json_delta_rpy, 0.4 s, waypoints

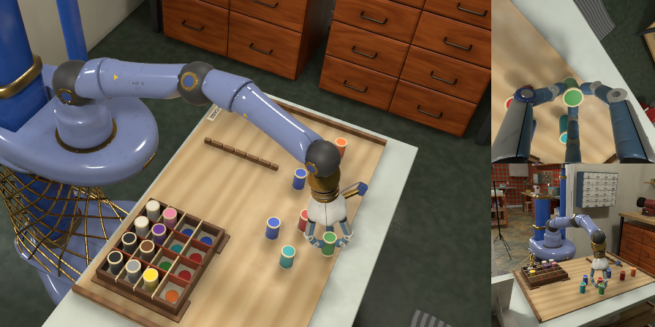R 759 -26 76, 24 -1 -97, 33 -94 9, 27, tips 0 -22 146, 18 10 145, -19 11 146. Base. Camera 849 -806 1172, -25 61 -75, 90 43 6

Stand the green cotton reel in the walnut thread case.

{"arm": {"position": {"x": -36.4, "y": -25.3, "z": 62.9}, "rotation": {"roll": -0.3, "pitch": 0.2, "yaw": -0.1}, "grip": 0.09, "thumb": {"thumb_x": 0.0, "thumb_y": 16.3, "thumb_z": -8.0}, "index": {"index_x": -21.0, "index_y": -11.9, "index_z": -12.0}, "middle": {"middle_x": 22.2, "middle_y": -12.5, "middle_z": -12.4}}, "base": {"forward": 0.0, "left": 0.1, "turn_left": 0.0}}
